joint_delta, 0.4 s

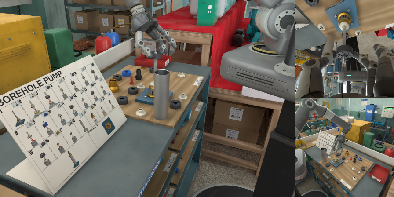R joints -41 44 -37 92 -8 106 51, 486 143 241, -55 -3 -84, 1 -100 3, 46, tips 0 -36 176, 30 94 177, 0 33 178, -30 95 176. Torso joints 880. Base. Camera -238 860 546, 65 -60 -47, -68 -73 0

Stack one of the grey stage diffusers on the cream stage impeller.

R511578520509591396521485t500510497i500500500m500486497r500500500 B500500500
